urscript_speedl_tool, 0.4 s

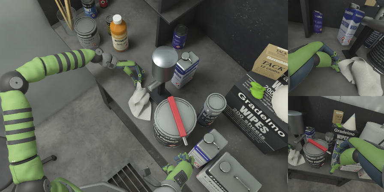R 95 881 120, -11 94 32, 86 -8 51, 35, tips 15 16 147, 24 66 144, 6 66 143. L -32 1164 554, 41 71 -58, -82 1 -58, 3, tips 13 -33 146, 26 -43 145, 6 -60 142. Camera 1182, 0 92 39, 100 0 0

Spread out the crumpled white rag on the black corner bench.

speedl(in_tool([0.038, -0.004, 0.018, -0.04, 0.11, 0.05]), a=5) # right
rq_move(178) # right
set_thumb([0.000, 0.000, 0.000]) # right
set_index([0.000, 0.000, 0.000]) # right
set_middle([0.000, 0.000, 0.000]) # right
speedl(in_tool([0.070, 0.038, -0.093, 0.04, 0.00, -0.04]), a=5) # left
rq_move(255) # left
set_thumb([-0.001, 0.016, 0.003]) # left
set_index([0.002, -0.009, 0.005]) # left
set_middle([0.000, 0.000, 0.000]) # left
